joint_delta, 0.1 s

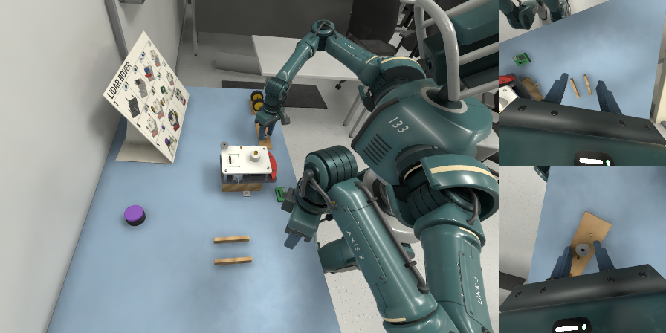R joints 99 48 -115 115 -92 71 -77, 403 -196 26, 0 0 -100, 60 80 0, 40. L joints 100 75 -78 130 106 -105 42, 318 292 200, 0 0 -100, 26 97 0, 54. Torso joints 381. Base. Camera 436 550 675, 0 -66 -75, -98 -14 12

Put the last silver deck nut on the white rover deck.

R498501499500497498499500
